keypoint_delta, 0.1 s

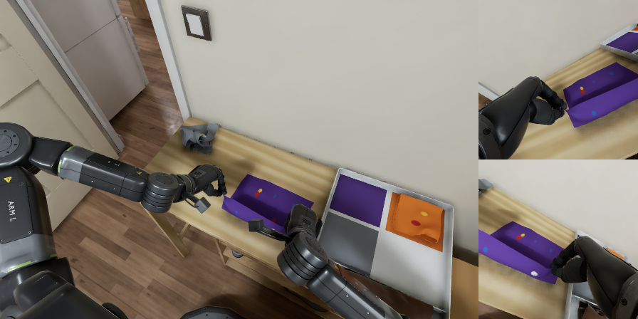R 100 680 266, -14 97 18, 47 -9 88, 0, tips 14 40 125, 23 49 125, 7 52 126, -10 43 56, -22 42 51. L -87 674 374, 28 96 5, -48 18 -86, 0, tips 12 -40 125, 24 -48 125, 6 -48 125, -10 -43 56, -22 -42 51. Base. Camera 1613, -4 81 58, 100 5 0

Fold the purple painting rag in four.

R516504523493499488493502488t501514496i498495498m499493497r500500500l501499501 L513502520502500498502500498t504486495i497506498m500504498r500500500l501501501 B500500500
